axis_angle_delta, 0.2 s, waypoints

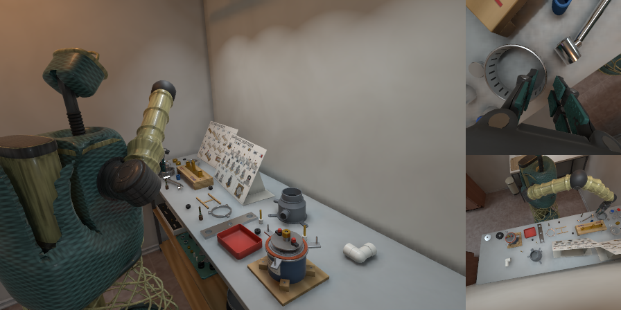R 685 316 52, 0 0 -100, -100 -3 0, 32. Base. Camera -473 -921 667, 82 48 -32, 49 -87 -7

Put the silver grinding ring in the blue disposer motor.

position: 0.0 -0.1 -0.9; rotation: 0.55 -0.82 -0.18 0.2
base: 0.0 0.0 0.0
